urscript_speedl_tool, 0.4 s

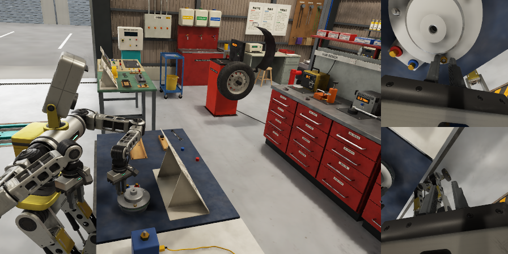R -358 654 758, 0 100 0, -39 0 -92, 29. L -274 815 1035, 0 100 0, -63 0 -78, 18. Base. Camera 886, 3 41 91, 100 -6 0

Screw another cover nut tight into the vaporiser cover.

speedl(in_tool([0.000, 0.000, 0.000, 0.00, 0.00, 0.00]), a=5) # right
rq_move(187) # right
speedl(in_tool([0.000, 0.000, -0.003, 0.00, 0.00, -1.73]), a=5) # left
rq_move(212) # left
set_base([0.000, 0.000, 0.000])
